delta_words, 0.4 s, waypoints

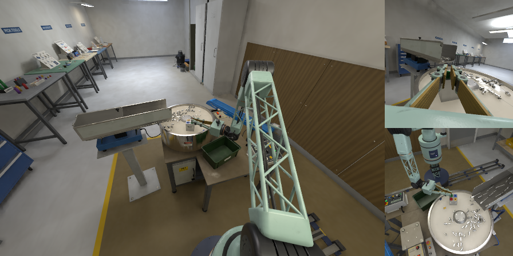R 17 654 876, -89 -1 46, 46 0 89, 11. Camera 769, 0 64 77, 100 0 0

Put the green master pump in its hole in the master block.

R right 0 tipaway 0 open 14
